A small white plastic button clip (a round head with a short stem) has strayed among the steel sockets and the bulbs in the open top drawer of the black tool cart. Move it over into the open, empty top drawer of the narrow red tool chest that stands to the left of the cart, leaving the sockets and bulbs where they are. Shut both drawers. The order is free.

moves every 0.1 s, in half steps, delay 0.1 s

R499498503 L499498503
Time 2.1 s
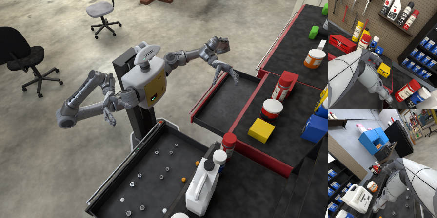C550 R429701416578527444443496418103t509490633i525612635m507613635r489613631e336731439 L568710468491539408401503512103t509510633i525388635m506387635r489387631e587730582

Ri499500500m500498500
Ri497500500m499479498r500489501
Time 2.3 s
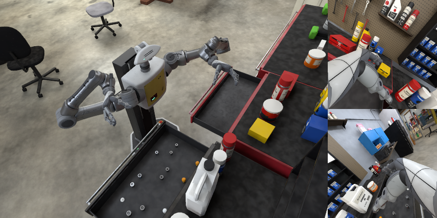C550 R429701416578527444443496418103t509490633i525612635m507613635r489613631e336731439 L568710468490539409401503512103t509510633i525388635m506387635r489387631e587730582

Ri494500500m498453484r499455493
Ri493500499m500442458r499437468
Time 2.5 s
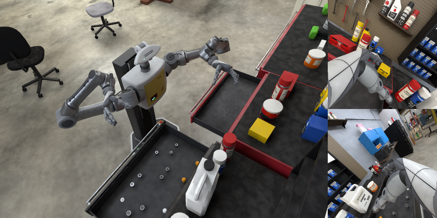C550 R429701416578527444443496418099t509490633i523612635m506599634r489606632e336731439 L568710468490539409401503512103t509510633i525388635m506387635r489387631e587730582

Rm501458454r500447443
Rm502482467r501476449
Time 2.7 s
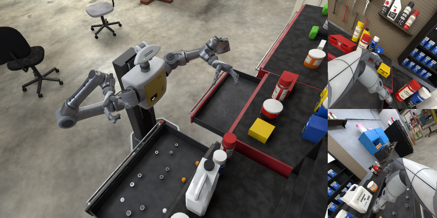C550 R429701416578527444443496418077t509490633i518612634m505556606r488556612e336731439 L568710468490539409401503512103t509510633i525388635m506387635r489387631e587730582

Rr501495476
Rm500499493r501499493
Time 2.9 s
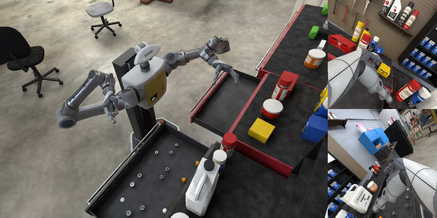C550 R429701416578527444443496418073t509490633i517612634m506547586r488544575e336731439 L568710468490539409401503512103t509510633i525388635m506387635r489387631e587730582

Rm500500495r501500497
hold
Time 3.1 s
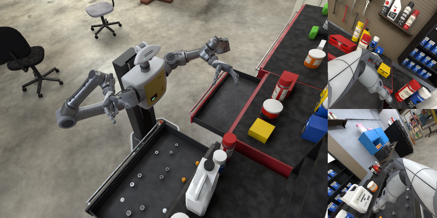C550 R429701416578527444443496418073t509490633i517612634m506547583r489543574e336731439 L568710468491539409401503512103t509510633i525388635m506387635r489387631e587730582

hold
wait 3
R497512488504498510500t501505501i500492502
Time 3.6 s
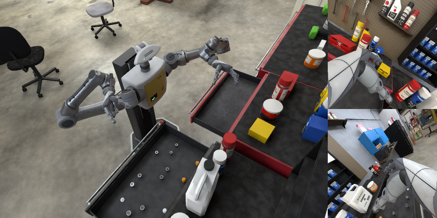C550 R429701416578527444443496418073t509490633i517612634m507547580r490543571e336731439 L568710468491539409401503512103t509510633i525388635m506387635r489387631e587730582

R498526473508496521500t501508501i499488502
R497536462511496529500t502510500i500486501
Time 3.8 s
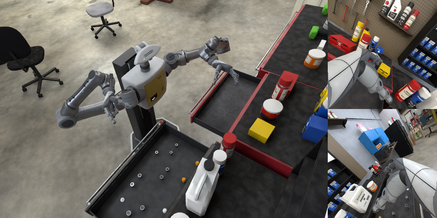C550 R429702414578530445444495418071t509491633i517611634m507547580r490543571e336732439 L568710468490539409401503512103t509510633i525388635m506387635r489387631e587730582

R499540456513496532500t502510500i500488500
R500542455514494534500t502510500i500490500
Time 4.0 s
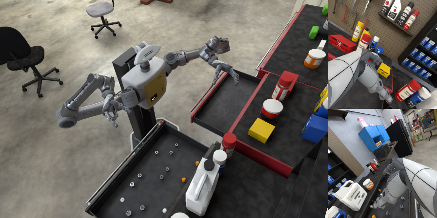C550 R429707410575540448446493416059t510498634i516600636m507547580r490543571e335734441 L568710468490539409401503512103t509510633i525388635m506387635r489387631e587730582

R500544455514494534500t502510500i500491500
R498544454512496535500t502510500i500490500
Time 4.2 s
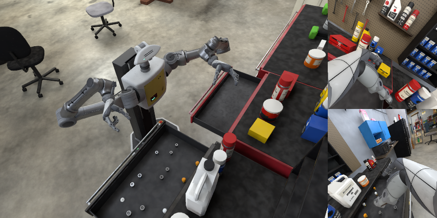C550 R429712405571552452449491415050t511504634i517594636m507547580r490543571e335734441 L568710468491539409401503512103t509510633i525388635m506387635r489387631e587730582

R498544454512496535500t502511500i500489500
R500544455512496535500t502511500i500489500e512478481
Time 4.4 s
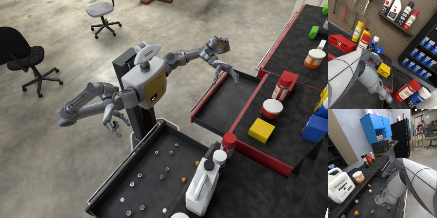C550 R429717400564563456452488413040t512510634i517588636m507547580r490543571e335732442 L568710468491539409401503512103t509510633i525388635m506387635r489387631e587730582

R502544454512496535500t502509500i500489500
R504544453515496535500t501508500i500489500
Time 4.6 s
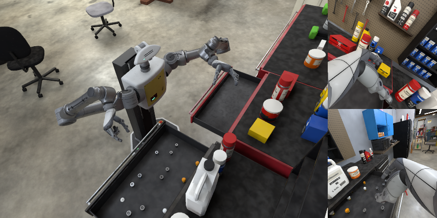C550 R429723395556573461455487412030t513517634i517580636m507547580r490543571e336730440 L568710468491539409401503511103t509510633i525388635m506387635r489387631e587730582

R502544454515496535500t501507500i499494499
R502544454512494535500t501508500i499495499
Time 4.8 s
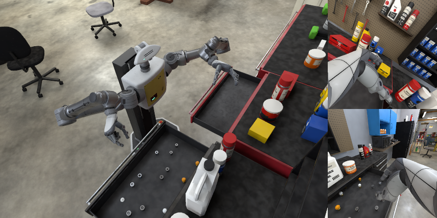C550 R429728390547582466459486410022t514522634i517574636m507547580r490543571e337727438 L568710468491539409401503511103t509510633i525388635m506387635r489387631e587730582

R502544454512494535500t500501500i500495499
R502546454512496535500t501513497i503482496m500500498r500500498
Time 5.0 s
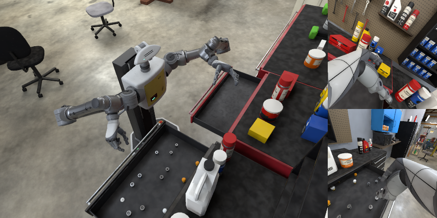C550 R429733385536589471463486408016t515527634i516571635m507547580r490543571e340724435 L568710468491539409401503511103t509510633i525388635m506387635r489387631e587730582

R502546454512496535500t500501500i500500501m500501500r499500500
R504546453512494535500t500502501i499505501
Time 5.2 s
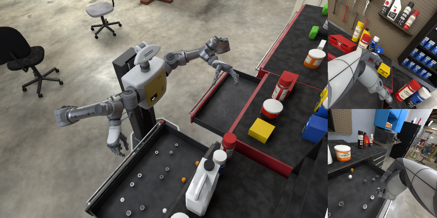C550 R428739380525594477466486407010t515529634i517565634m507547580r490544571e343720431 L568710468491539409401503511103t509510633i525388635m506387635r489387631e587730582

R505546455512494535500m500500501r500500501
R505546455512496535500
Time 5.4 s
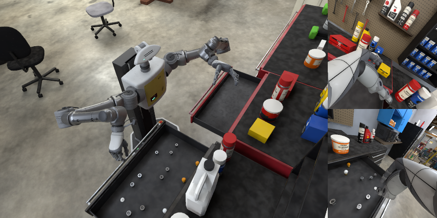C550 R428744375513598482470487405009t515531634i517566635m507548580r489543571e346718427 L568710468491539409401503511103t509510633i525388635m506387635r489387631e587730582

R504546453512496535500t500501500
R504548453512494535500
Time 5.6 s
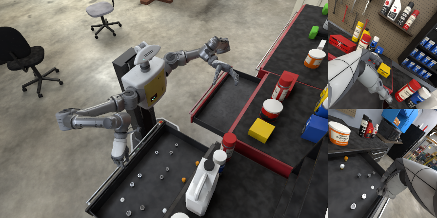C550 R428750370500599487474488404011t515531635i516569635m507547580r489543571e351716422 L568710468491539409401503511103t509510633i525388635m506387635r489387631e587730582

R505548455512494535500
R503548456512494535500
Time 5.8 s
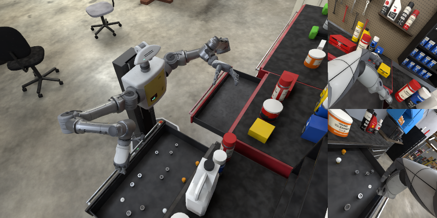C550 R428755364487599493477490403010t515531634i516569635m507547580r489544571e356715416 L568710468491539409401503511103t509510633i525388635m506387635r489387631e587730582

R504546457511494533500
R505542462511494533500
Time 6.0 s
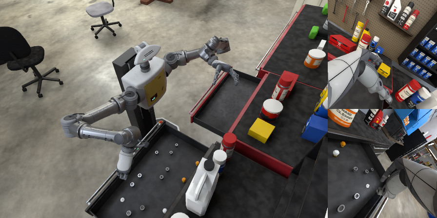C550 R428760359475597498480492402010t515532634i516569635m507547580r489544571e362715411 L568710468491539409401503511103t509510633i525388635m506387635r489387631e587730583

R503538470512494535500
R503536475512494535500
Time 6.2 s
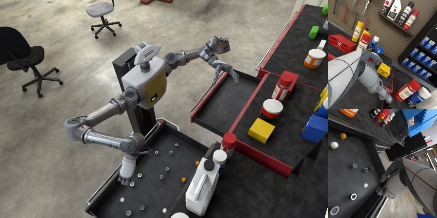C550 R428765355463593502483495402010t515532634i516569635m507547580r489544571e367716406 L568710467491539409401503511103t509510633i525388635m506387635r489387631e587730583

R502538477510494531500
R496554474505496520500
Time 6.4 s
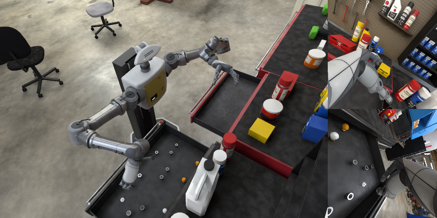C550 R428769352451587505486498401010t515532634i516569635m507547580r489544571e373718401 L568710467491539409401503511103t509510633i525388635m506387635r489387631e587730583

R488570472
R480578482
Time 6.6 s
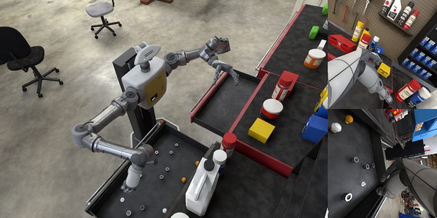C550 R427775349444582507487500401010t515532634i516569635m507547580r489544571e377719398 L568710467491539409401503511103t509510633i525388635m506387635r489387631e587730583

R476578496 L498498504
R479568504499500498500
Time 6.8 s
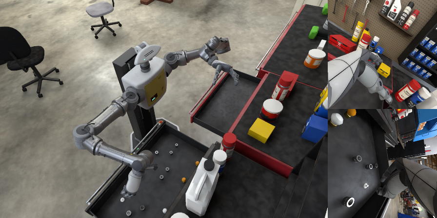C550 R425784346443582507487500401010t515532634i516569635m507547580r489544571e377721398 L568710467491539409401503512103t509510633i525388635m506387635r489387631e587730583

R483552506
R490526504
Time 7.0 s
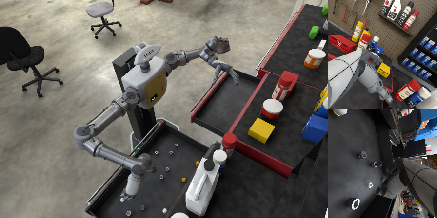C550 R423792346443582507487500401010t515532634i516569635m507547580r489544571e377722397 L568710468491539409401503512103t509510633i525388635m506387635r489387631e587730583

R497506502
hold
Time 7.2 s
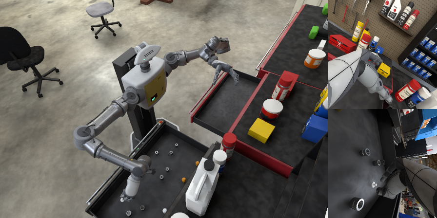C550 R422795346443582507487500401010t515532634i516569635m507547580r489544571e377723397 L568710467491539409401503512103t509510633i525388635m506387635r489387631e587730583

hold
hold
hold
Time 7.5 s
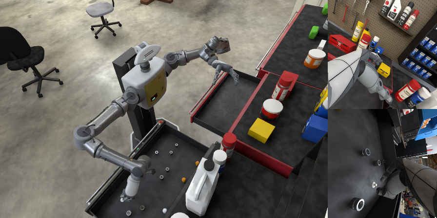C550 R421795346443582507487500401010t515532634i516569635m507547580r489544571e376723397 L568710468491539409401503512103t509510633i525388635m506387635r489387631e587730583

R500496504
R500494504
hold
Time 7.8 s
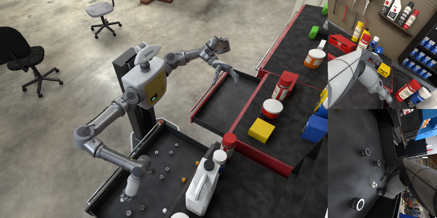C550 R421795346443582507487500401010t515532634i516569635m507547580r489544571e376723397 L568710467491539409401503512103t509510633i525388635m506387635r489387631e587730583

hold
hold
R487514494
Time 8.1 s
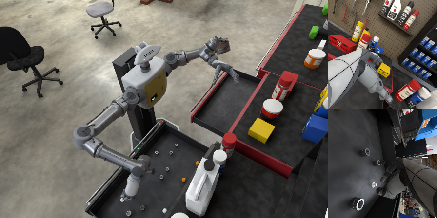C550 R421795346443582507487500401010t515532634i516569635m507547580r489544571e376723398 L568710468491539409401503512103t509510633i525388635m506387635r489387631e587730583

R473530486
R470534486
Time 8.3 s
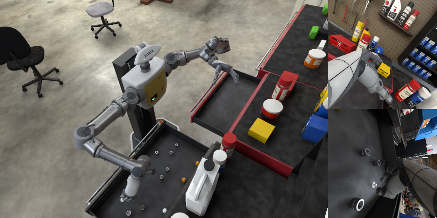C550 R421796346443582507487500401010t515532634i516569635m507547580r489544571e376723398 L568710468491539409401503512103t509510633i525388635m506387635r489387631e587730583

R473530491500498500500
R479526496
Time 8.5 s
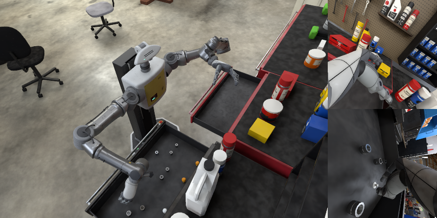C550 R417801344443582507487500401010t515532634i516569635m507547580r489544571e375723398 L568710467490539409401503512103t509510633i525388635m506387635r489387631e587730583

R483520503
R489512505
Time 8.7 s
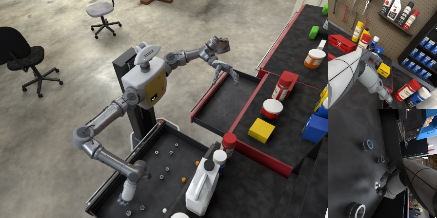C550 R415804343443582507488500401010t515532634i516569635m507547580r489544571e375724398 L568710467490539409401503512103t509510633i525388635m506387635r489387631e587730583

hold
hold
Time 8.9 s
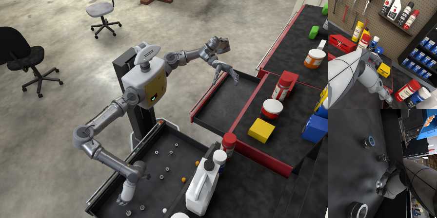C550 R414805343443582507488500401010t515532634i516569635m507547580r489544571e374724398 L568710468490539409401503512103t509510633i525388635m506387635r489387631e587730583

hold
Rt500504500i500497500
Rt501505500i500496500
Rt501505500i501496500
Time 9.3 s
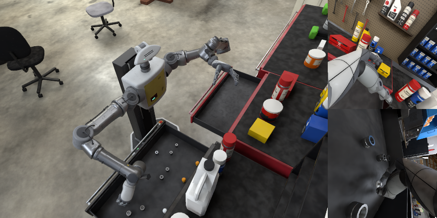C550 R413806343443582507488500401009t516532634i516569635m507547580r489544571e374724398 L568710468491539409401503512103t509510633i525388635m506387635r489387631e587730583

Rt501505500i501495500
Rt501505500
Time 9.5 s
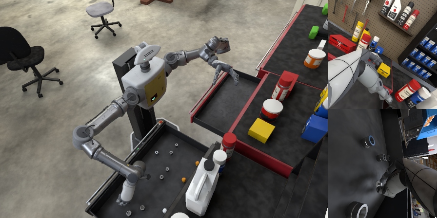C550 R413806343443582507488500401004t516536634i517566635m507547580r489544571e374724398 L568710468491539409401503512103t509510633i525388635m506387635r489387631e587730583

Rt501504500i500496500
Rt501505500i500495500
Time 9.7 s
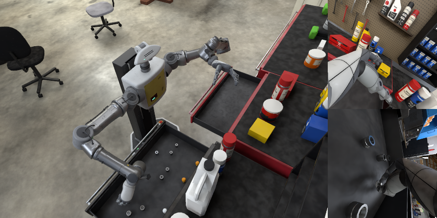C550 R413806343443582507488500401000t517539634i517563635m507547580r489544571e374724398 L568710468491539409401503512103t509510633i525388635m506387635r489387631e587730583

Rt500502499i500498499
Rt500506498i501494498m500500498r500500498
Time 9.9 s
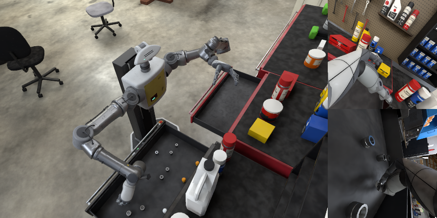C550 R413806343443582507488500401000t517540635i517562636m507547580r489544571e374724398 L568710468491539409401503512103t509510633i525388635m506387635r489387631e587730583

Rt500507497i501493497m500500496r500500497
R499492503t500508498r500500497
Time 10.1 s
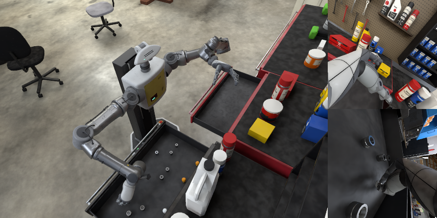C550 R413806343443582507488500401000t517540634i517562635m507547580r489544571e374724398 L568710468491539409401503512103t509510633i525388635m506387635r489387631e587730583

R499482503t500507498i501493498m500500497r500500497
R500472504t500507498m500500497r500500497
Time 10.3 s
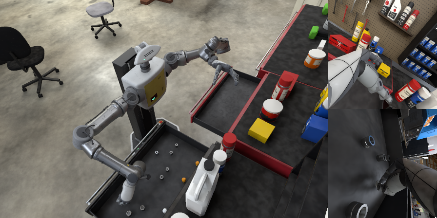C550 R413805343443582507488500401000t517541634i517561635m507547577r489544568e374724399 L568710467491539409401503512103t509510633i525388635m506387635r489387631e587730583

R501466506t500507498m500500497r500500497
R503454505
